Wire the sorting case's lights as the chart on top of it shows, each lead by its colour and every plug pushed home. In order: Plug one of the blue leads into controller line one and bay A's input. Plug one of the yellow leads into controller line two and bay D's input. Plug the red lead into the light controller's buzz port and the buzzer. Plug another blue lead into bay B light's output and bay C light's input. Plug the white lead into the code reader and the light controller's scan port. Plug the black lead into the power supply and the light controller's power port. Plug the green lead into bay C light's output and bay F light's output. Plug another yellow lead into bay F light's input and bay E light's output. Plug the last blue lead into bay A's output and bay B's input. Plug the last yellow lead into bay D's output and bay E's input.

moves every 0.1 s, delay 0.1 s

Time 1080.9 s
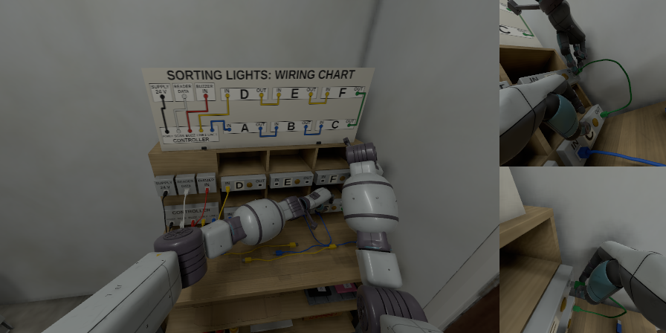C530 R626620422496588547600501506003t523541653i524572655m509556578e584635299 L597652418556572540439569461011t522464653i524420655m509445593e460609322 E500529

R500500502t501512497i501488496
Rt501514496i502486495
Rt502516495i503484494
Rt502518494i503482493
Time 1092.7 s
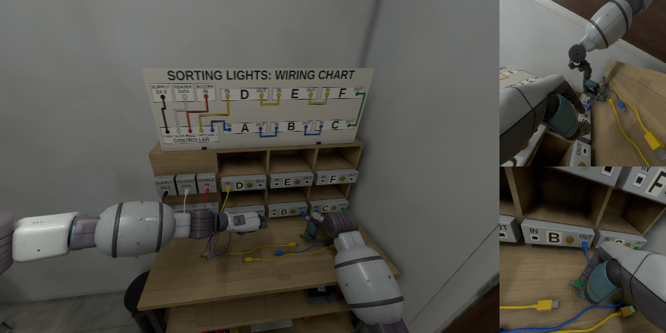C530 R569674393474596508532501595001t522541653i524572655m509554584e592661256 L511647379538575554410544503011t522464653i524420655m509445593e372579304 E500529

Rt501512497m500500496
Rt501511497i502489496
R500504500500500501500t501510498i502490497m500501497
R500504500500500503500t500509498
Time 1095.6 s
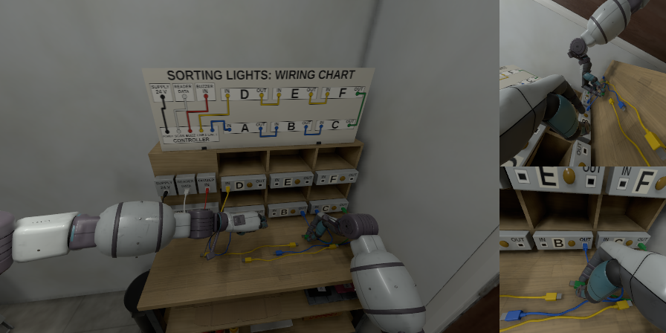C530 R570668386456589506522505597002t521542654i524573656m509555580e597661251 L511647379538575554410544503011t522464653i524420655m509445593e372579304 E500529

R504496487499494500500
R505496488500493500500t501510497i501490497
R505498487500493501500
R506498487500494501500t501509497i501491497
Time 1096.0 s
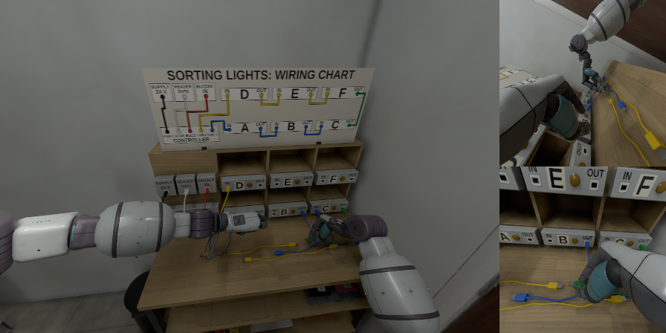C530 R571666380455590501513505599002t521542654i524573656m509555580e602660248 L511647379538575554410544503011t522464653i524420655m509445593e372579304 E500529

R506498487499494500500i501490497
R505499487499494500500i501491497
R505499487500494500500
R506499487500493500500t502509498
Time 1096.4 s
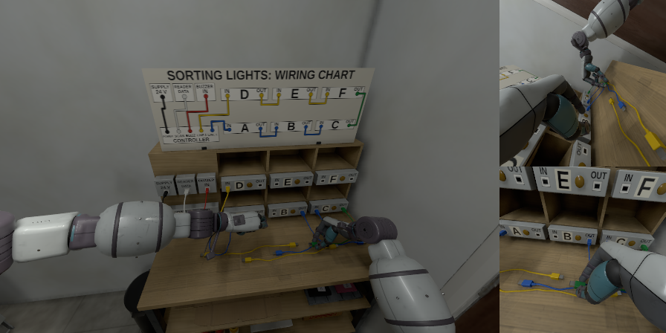C530 R574666374456590497504505600002t520541654i524573656m509555580e606658244 L511647379538575554410544503011t522464653i524420655m509445593e372579304 E500529

R506497488500494501500
R506497488499494501500t502510498i502490497
R507497488499495500500t501509498i501491498
R508496490500496500500t501510497i501490497
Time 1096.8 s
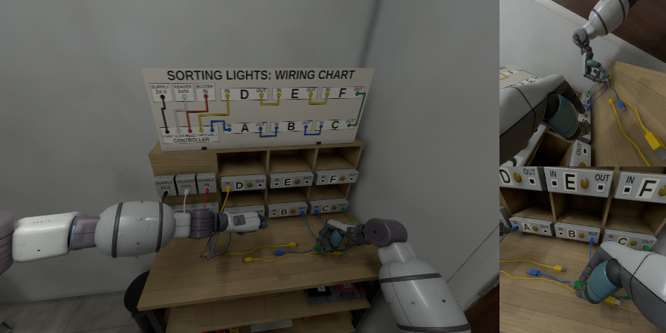C530 R576664369456590493496505600002t521541654i524573656m509555580e611657241 L511647379538575554410544503011t522464653i524420655m509445593e372579304 E500529

R509495490500497500500t501509498
R509494491499498500500i502490497
R509495492499498500500
R508497493500497500500
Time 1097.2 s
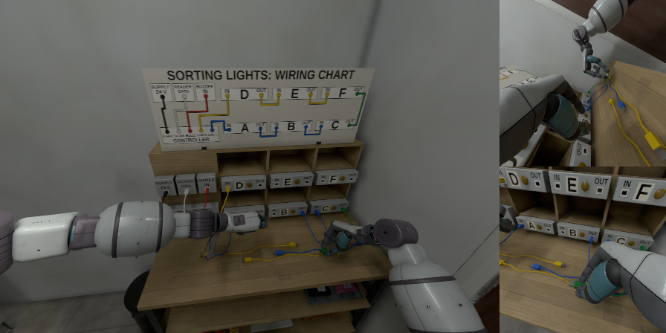C530 R580662366456590492493506600002t521541654i524572656m509555580e614656239 L511647379538575554410544503011t522464653i524420655m509445593e372579304 E500529

R507498494
R505498495
R503498497499499501500
R502499499
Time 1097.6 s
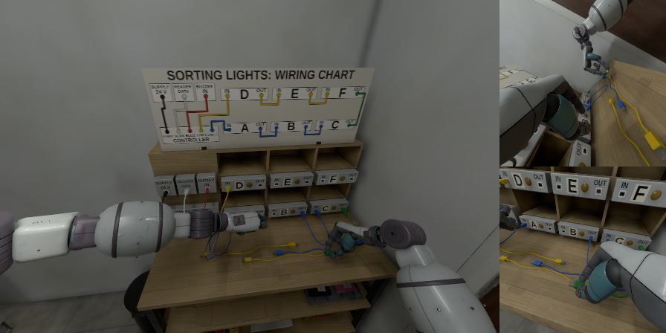C530 R582661363456589491490506599002t521541654i524572656m509555580e616655237 L511647379538575554410544503011t522464653i524420655m509445593e372579304 E500529

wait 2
R500500500
hold
Rt502510497i501491497
hold
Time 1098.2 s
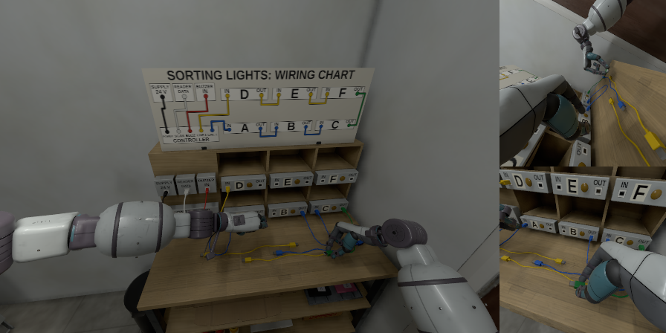C530 R583661363456589490490506599002t521541654i524572656m509555580e617654238 L511647379538575554410544503011t522464653i524420655m509445593e372579304 E500529

R501499501500501500500
R502497501500502500500
R502496502500503500500
R503494503500505500500
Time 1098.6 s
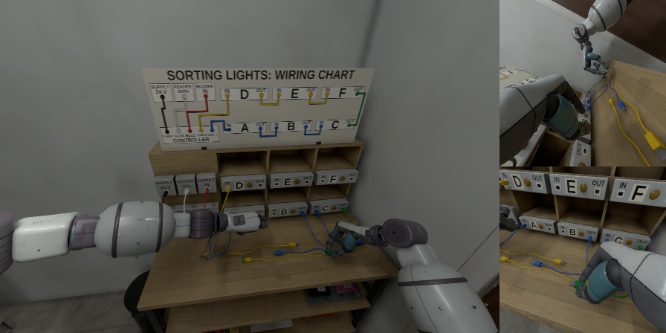C530 R583660363456589491491506599002t521542654i524573656m509555580e616654238 L511647379538575554410544503011t522464653i524420655m509445593e372579304 E500529

R504493504500506501500
R505491505500506501500
R506490505500507500500
R507487506500509500500
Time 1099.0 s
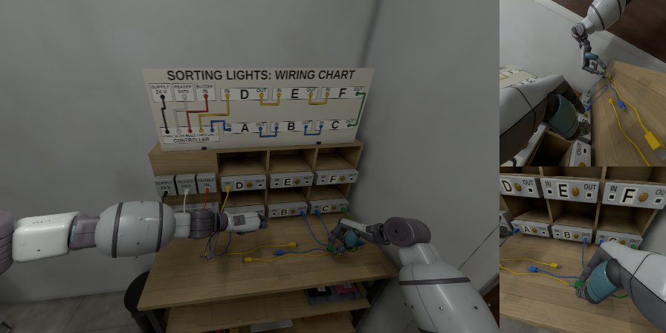C530 R585657365454589495500506600002t521542654i524573656m509555580e616655239 L511647379538575554410544503011t522464653i524420655m509445593e372579304 E500529

R508486506500510501500
R508485508501511501500
R508485509500512501500 L501500501
R509486510500513501500t502510497i501490497m500500499 L504500502
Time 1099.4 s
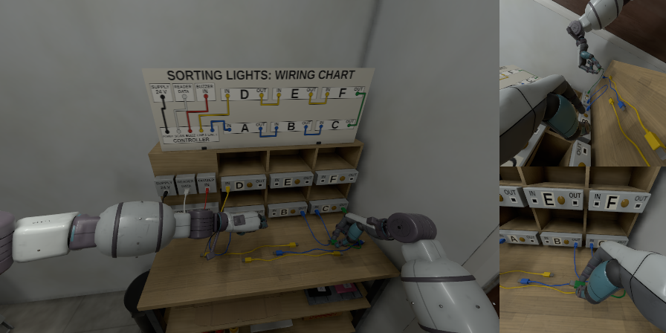C530 R588651369453588502515506599002t521542654i524573656m509555580e615655241 L511647379538575554410544503011t522464653i524420655m509445593e372579304 E500529

R510486510500513501500 L507501504499499499500
R511487510501512501500 L509501505
R511487511501512500500t502510498 L510501505499499499500
R510487512500513500500 L511500505499499498500
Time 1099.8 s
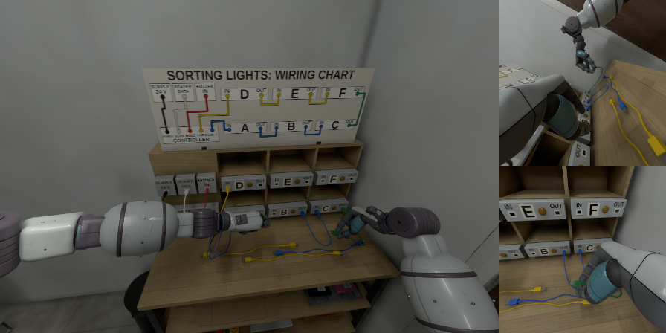C530 R593645373452587511533506594002t521542653i524573656m509555579e612655244 L515648381538575554410545501011t522464653i524420655m509445593e375580306 E500529

R508488512500513500500 L510501504498499498500
R508488512500512500500t502512497i502488497 L509500505
R509487513501512500500t502513496i502487496 L510500505499499499500
R509487512501513501500t502510497i502490497 L512501505499499498500
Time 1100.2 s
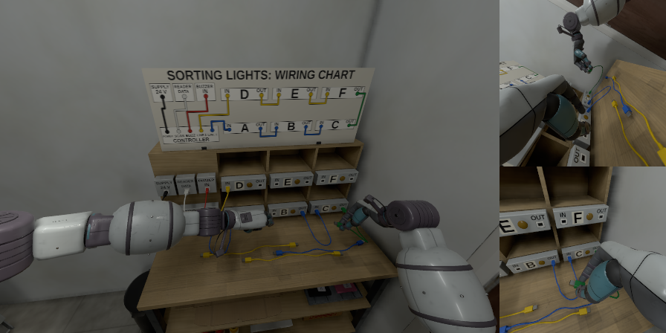C530 R597639379455587520550506587002t521542654i524573656m509555579e610655250 L519648383539576553411546499011t522464653i524420655m509445593e378582308 E500529

R509489511500513501500 L512501505499499498500
R509488512500512500500t502512497i502488497 L513500505499498498500
R509489513500512499500t501510497i501490497 L516499506498498498500
R509491513500512499500t501509498 L521499507498498497500
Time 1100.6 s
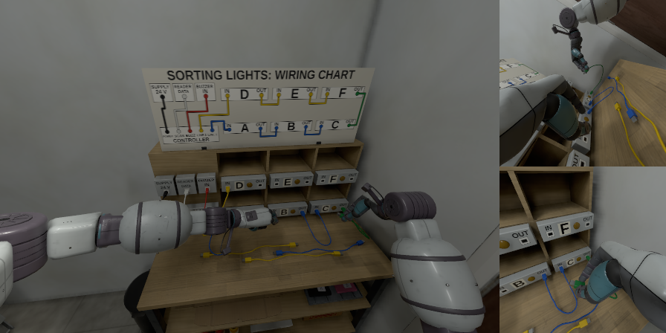C530 R601634384458586528564506576002t522542654i524573656m509555579e607654256 L525648385540576552413549496011t522464653i524420655m509445593e383586310 E500529

R510491513500512499500t501511497i501488496 L525498509498498496500
R510492512499512499500t502513497i502487496 L527499510497497496500
R510492513499511499500t501510497i501491497 L528497510497497496500
R510492513499511499500t502511497i502489497 L528498510497497496500e523512509
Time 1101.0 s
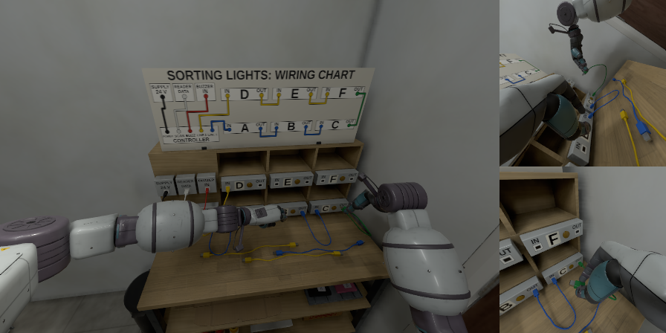C530 R605631390464587535577507564002t521542654i524573656m509555579e604652263 L535647389542576550416553491011t522464653i524420655m509445593e392592314 E500529

R509493512499512499500t501510497i501490497 L528499509497497496500
R509492512499512499500i502489497 L528498509497498496500
R509493512499512499500t501511497i502488496 L529498509497498496500
R510492512499512498500t501510498i502489497 L529498509497497496500
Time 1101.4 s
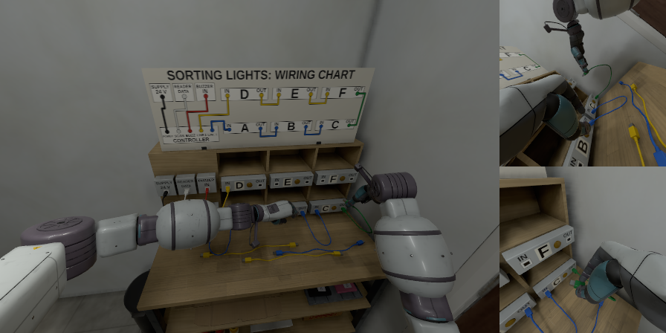C530 R610627395471587539587507549002t521542654i524573656m509555579e602649271 L547647393545576547419557486011t522464653i524420655m509445593e402596318 E500529

R510493512499511498500t502512497i502488496 L529498509497497496500
R510492513499511499500t501510497i501490497 L529498511497497496500
R510492513499511499500 L528499511497497496500
R509494513499510499500 L527502511498497496500
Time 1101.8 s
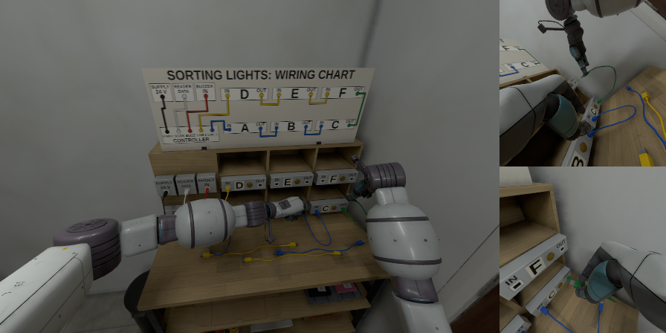C530 R615624401479588542594506534002t521542654i524573656m509555579e600646278 L560646397548576545423561479011t522464653i524420655m509445593e414601320 E500529

R508496513499508499500t501510498 L526503512498497496500
R506497514498507499500 L526503513497497496500
R506497514498507499500 L525504514497497496500
R506497514498507499500 L525504516498497496500
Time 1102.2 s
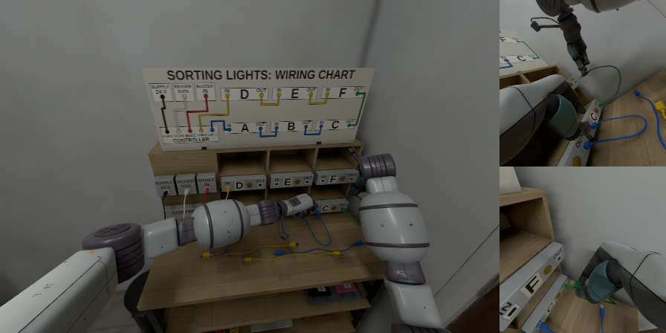C530 R618622406485590542597506523002t521542654i524573656m509555579e598641286 L571647402550575543428564473011t522464653i524420655m509445593e426606321 E500529

R507498513498506499500 L524505517498497496500
R507497512499506499500 L525505516498498496500
R507497512499507499500 L524505515498498496500
R506498512499506499500 L523504514498497497500
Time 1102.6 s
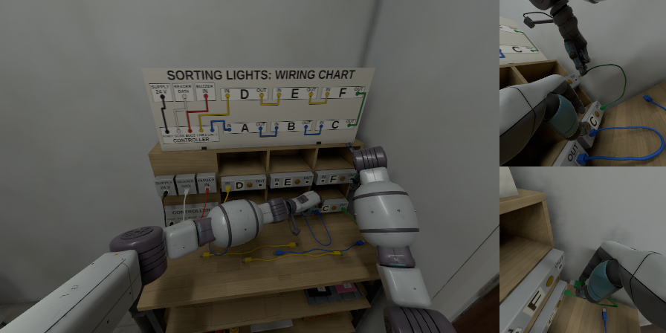C530 R621621412489591541599506513002t521542654i524573656m509555579e596636292 L582649409553574542432566469011t522464653i524420655m509445593e440609322 E500529

R505498512498505499500 L522504513497497497500
R504499510498505499500 L520503512498498497500
R504498509499505500500 L517503511499498498500
R504499507499504500500 L514503509499498498500
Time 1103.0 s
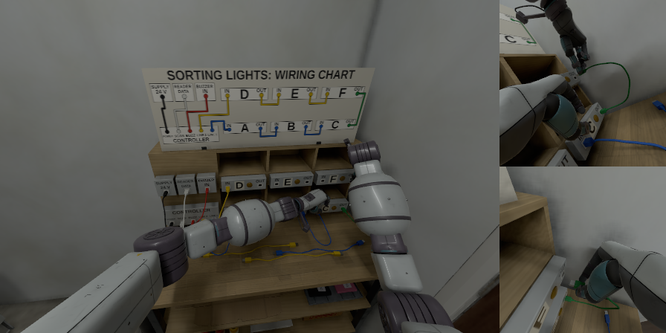C530 R624621416493592539600505505002t521542654i524573656m509555579e595632297 L591651414555573541436568464011t522464653i524420655m509445593e452610322 E500529

R503498506500503499500 L512502507499498498500
R503499504500503499500 L509502506
R502500503 L508502504499499499500
R502499503500501500500 L505501504
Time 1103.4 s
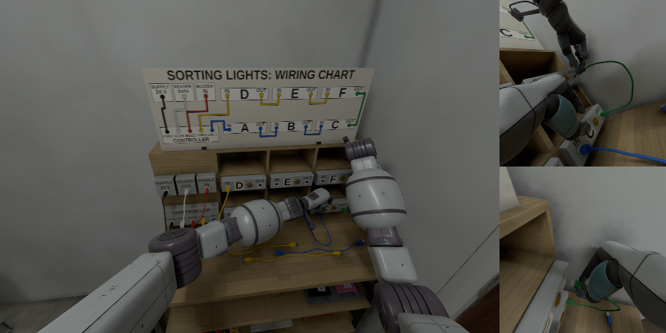C530 R625620419496592539600505500002t521542654i524573656m509555579e594630299 L596652417556573540438569462011t522464653i524420655m509445593e459610321 E500529

L504500502
hold
R500500500
L500500500
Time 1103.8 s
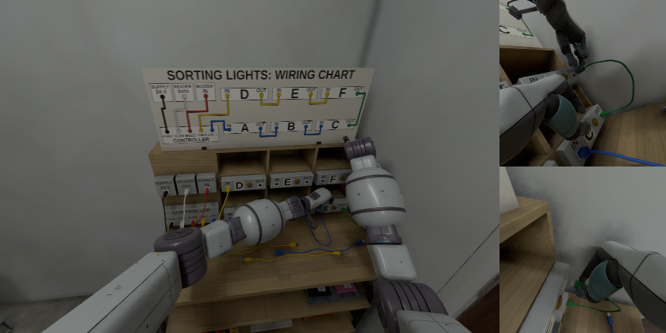C530 R626620419496592539600505500002t521542654i524573656m509555579e594630300 L597652418556573540439569461011t522464653i524420655m509445593e460609321 E500529

hold
R500500500499500500500
hold
R500500501499500500500
R500500502497500500500
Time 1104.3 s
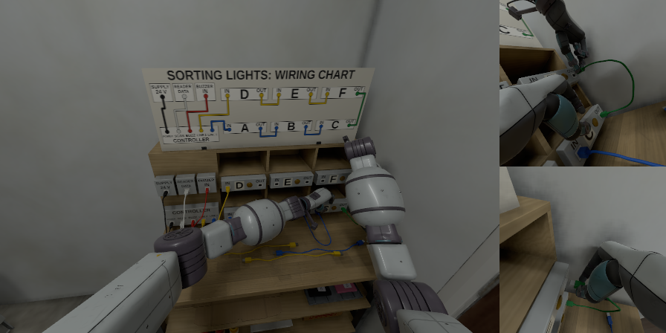C530 R626620419496592538600505500002t521542654i524573656m509555579e594629300 L597652418556573540439569461011t522464653i524420655m509445593e460610321 E500529

R500499503496500500500
R500499503496500499500
R500499504496499499500
R500498504496499500500
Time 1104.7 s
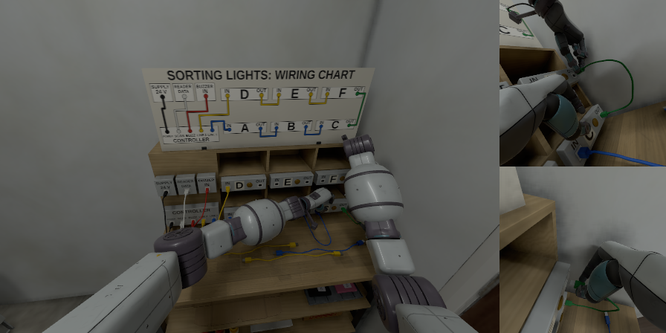C530 R626620420496594533600504500002t521542654i524573656m509555579e594626303 L597652418556573540439569461011t522464653i524420655m509445593e460610321 E500529

R501498503497500500500
R500499503497500500500
R500499503496500500500
R500499503497500499500
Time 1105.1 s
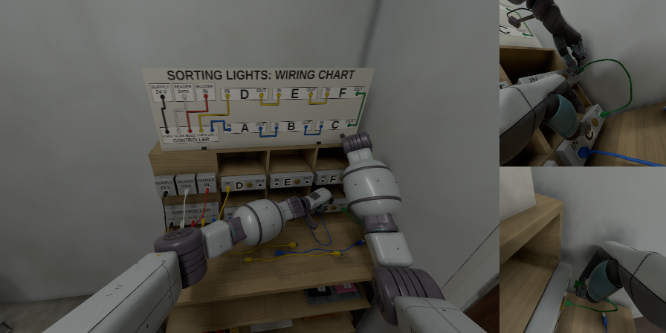C530 R626620422496596528600504500002t521542654i524573656m509555579e594622306 L597652418556573540439569461011t522464653i524420655m509445593e460610321 E500529

R500500502498500499500
hold
hold
hold
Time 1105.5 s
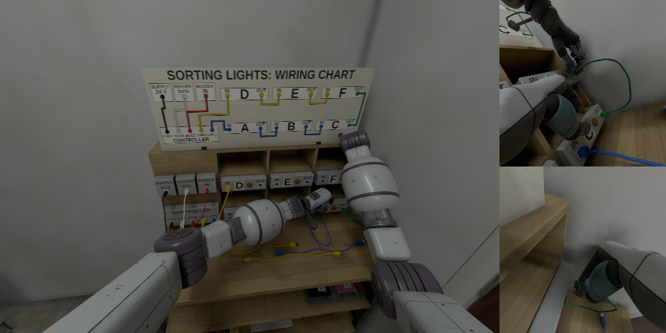C530 R626620422497597525600503500002t521542654i524573656m509555579e593621307 L597652418556573540439569461011t522464653i524420655m509445593e460610321 E500529

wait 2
R500499500
hold
R500499501
R500499501
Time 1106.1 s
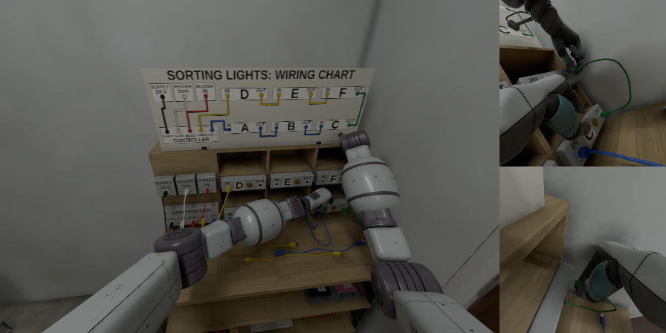C530 R626619422497597525600503500002t521542654i524573656m509555579e593621307 L597652418556573540439569461011t522464653i524420655m509445593e460610321 E500529

hold
hold
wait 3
R499500500
R499500501
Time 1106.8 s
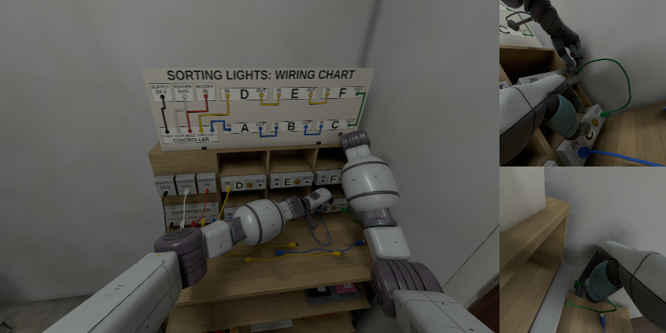C530 R626619422497597525600503500002t521542654i524573656m509555579e593621307 L597652418556573540439569461011t522464653i524420655m509445593e460610321 E500529

hold
R500501501
R500501501
R499501502
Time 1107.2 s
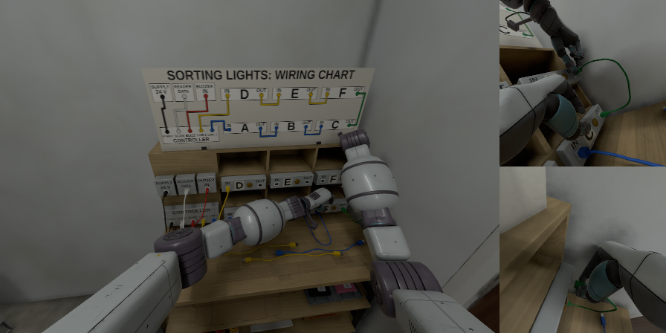C530 R626619423497597525600503500002t521542654i524573656m509555579e593621307 L597652418556573540439569461011t522464653i524420655m509445593e460610321 E500529

hold
R499501502t501511497
Rt501512497i502488497
Rt502514496i502487496
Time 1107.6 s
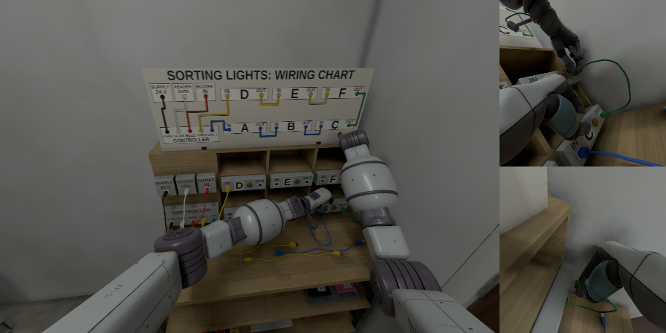C530 R625619423497597525600503500002t520542654i524573656m509555579e593620308 L597652418556573540439569461011t522464653i524420655m509445593e460610322 E500529

Rt502515495i502485495
Rt503516495i503483495
Rt503517495i503482494
hold
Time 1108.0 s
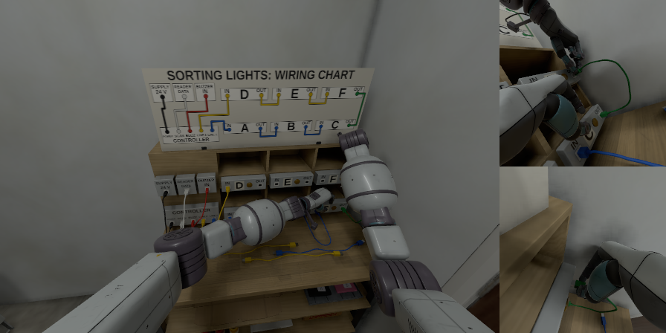C530 R625619423497597525600503500001t520543654i524573656m509555579e593620308 L597652418556573540439569461011t522464653i524420655m509445593e460610322 E500529

R500500502
hold
hold
R500501501
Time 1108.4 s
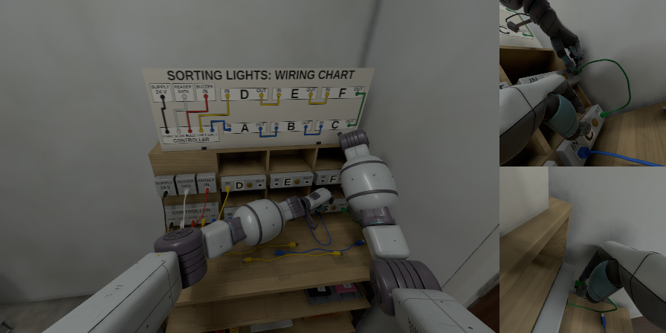C530 R626619423497597525600503500001t520543654i524573656m509555579e593620308 L597652418556573540439569461011t522464653i524420655m509445593e460610322 E500529

hold
R500501502
hold
hold
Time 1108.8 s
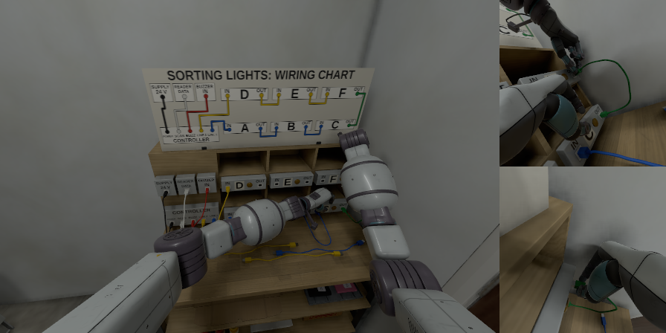C530 R626619424497597525600503500001t520543654i524573656m509555579e593620308 L597652418556573540439569461011t522464653i524420655m509445593e460610322 E500529

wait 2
R499501501500499499500
hold
R499501502500500498500
R499500502501500498500
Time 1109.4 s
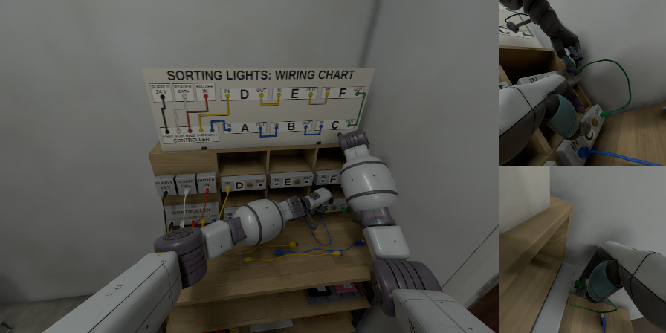C530 R626619423498597525600502501001t520543654i524573656m509555579e593620308 L597652418556573540439569461011t522464653i524420655m509445593e460610322 E500529

R499500501501500497500
hold
R499501501500500498500e504500499
R499501501500500498500
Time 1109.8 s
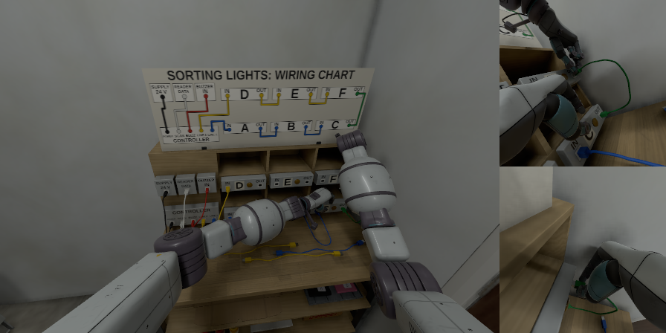C530 R625619423501597526600499500001t520543654i524573656m509555579e594621307 L597652418556573540439569461011t522464653i524420655m509445593e460610322 E500529

R500501501500500498500
hold
hold
hold
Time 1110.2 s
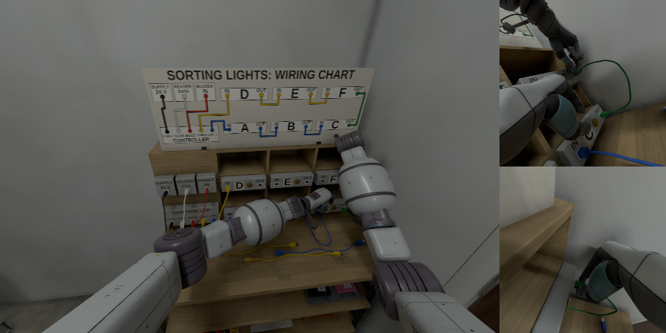C530 R625619423503597526600497500001t520543654i524573656m509555579e594621307 L597652418556573540439569461011t522464653i524420655m509445593e460610322 E500529

hold
R499500502
hold
R499501503
hold
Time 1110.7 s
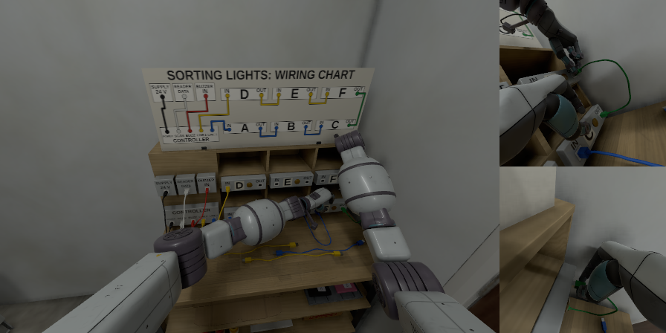C530 R625619424503597526600497500001t520543654i524573656m509555579e594621307 L597652418556573540439569461011t522464653i524420655m509445593e460610322 E500529

R499501503
Rt505517495m500501499
R499500502
hold
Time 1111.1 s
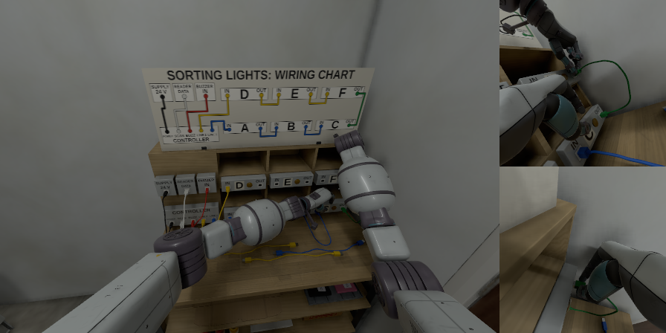C530 R625619424503597526600497500001t520543654i524573656m509556579e594621307 L597652418556573540439569461011t522464653i524420655m509445593e460610322 E500529

hold
hold
hold
R500501503
hold
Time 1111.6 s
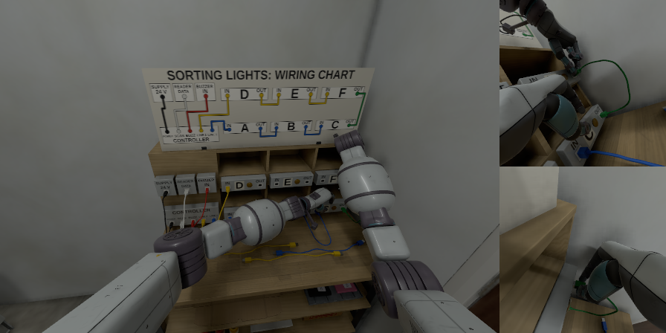C530 R625619424503597526600497500001t520543654i524573656m509556578e594620307 L597652418556573540439569461011t522464653i524420655m509445593e460610322 E500529

R499501503
R499502503
hold
R499502503
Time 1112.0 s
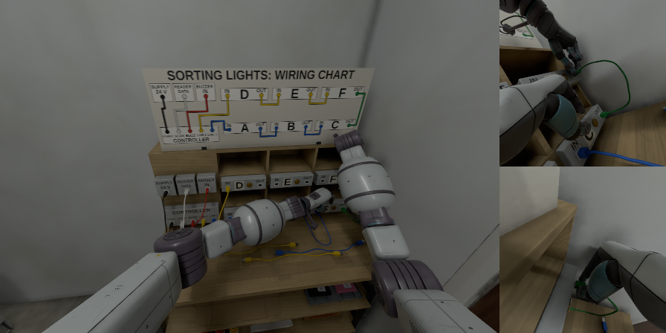C530 R625619425503597526600497500001t520543654i524573656m509556578e594620308 L597652418556573540439569461011t522464653i524420655m509445593e460610322 E500529

hold
hold
R499501502
R500501501
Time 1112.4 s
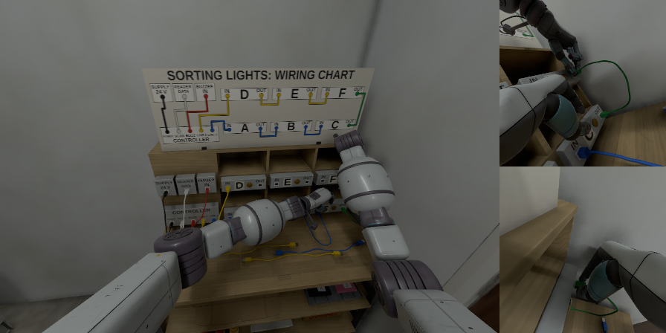C530 R625619425503597526600497500001t520543654i524573656m509556578e594620308 L597652418556573540439569461011t522464653i524420655m509445593e460610322 E500529

R500502501
hold
hold
hold
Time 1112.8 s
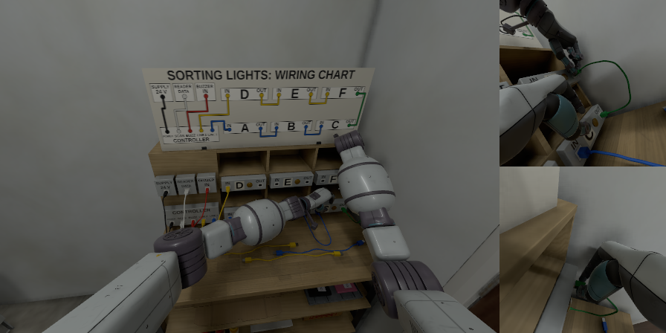C530 R625619424503597526600497500001t520543654i524573656m509556578e594620307 L597652418556573540439569461011t522464653i524420655m509445593e460610322 E500529

Rt503509498i501491498
Rt499500500i500499500
Rt500499500i500501500
hold
Rt501499500
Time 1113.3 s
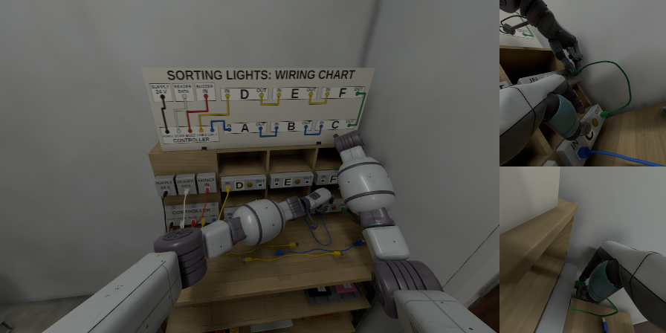C530 R625619425503597526600497501004t519541654i524575656m509556578e594620307 L597652418556573540439569461011t522464653i524420655m509445593e460610321 E500529

Ri500501500
Rt501495499i500505499m500500501
Rt501492499i499508498m500500502
Rt501494500i499506499m500499505
